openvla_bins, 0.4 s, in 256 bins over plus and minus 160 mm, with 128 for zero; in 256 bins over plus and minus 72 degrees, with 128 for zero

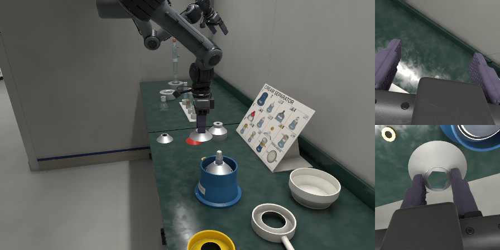R 51 9 985, 1 91 41, 7 40 -91, 36. L 199 -573 1612, 55 53 64, 58 31 -75, 94. Base. Camera 642, -2 -91 -41

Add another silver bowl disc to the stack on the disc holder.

150 139 95 128 126 127 93 128 128 128 128 128 128 255 128 128 128
